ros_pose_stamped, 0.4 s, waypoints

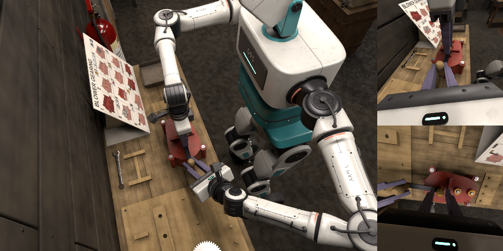R 406 65 949, 0 0 -100, 0 -100 0, 35. L 410 173 956, 30 -79 -53, -94 -35 0, 23. Base. Camera 459 559 1824, -8 -52 -85, -96 27 -7
right_pose: {position: {x: 0.4061, y: 0.0648, z: 0.9488}, orientation: {x: 1.000, y: 0.002, z: 0.000, w: 0.001}}
right_gripper: {position: 0.0354}
left_pose: {position: {x: 0.4100, y: 0.1735, z: 0.9557}, orientation: {x: 0.719, y: -0.499, z: 0.398, w: 0.275}}
left_gripper: {position: 0.0232}
base: {forward: 0.0000, left: 0.0000, turn_left: 0.000}

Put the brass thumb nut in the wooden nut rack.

right_pose: {position: {x: 0.4059, y: 0.0647, z: 0.9483}, orientation: {x: 0.890, y: -0.457, z: -0.001, w: 0.002}}
left_pose: {position: {x: 0.4096, y: 0.1734, z: 0.9560}, orientation: {x: 0.718, y: -0.499, z: 0.399, w: 0.276}}
left_gripper: {position: 0.0000}
